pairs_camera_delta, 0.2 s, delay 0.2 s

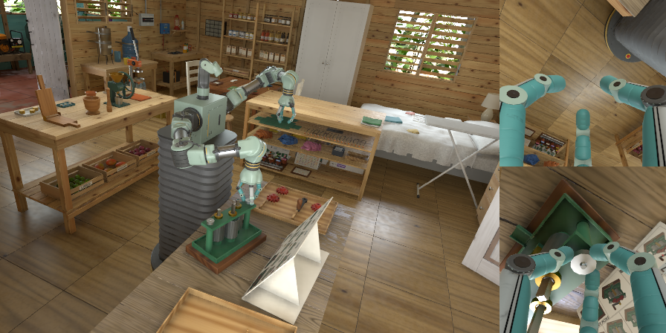R -5 139 1399, -10 90 43, 89 27 -37, 26, tips 0 -20 147, 19 6 146, -10 20 145. L 197 -270 1949, -11 90 43, -73 22 -65, 46, tips 0 31 146, 27 -15 147, -27 -15 147. Base. Camera 910, 10 -90 -43

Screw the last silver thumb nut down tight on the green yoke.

R: position x=-2 y=+1 z=-2 rotation rx=-0.1 ry=-0.1 rz=+0.0 grip=+10 thumb thumb_x=+0 thumb_y=-5 thumb_z=+0 index index_x=+3 index_y=+7 index_z=+0 middle middle_x=-12 middle_y=-5 middle_z=+1 | L: position x=+0 y=+0 z=-1 rotation rx=+0.1 ry=+0.0 rz=+0.0 grip=+1 thumb thumb_x=+0 thumb_y=+0 thumb_z=+0 index index_x=+0 index_y=-1 index_z=+0 middle middle_x=+0 middle_y=+0 middle_z=+0 | base forward=+0 left=+0 turn_left=+0.0
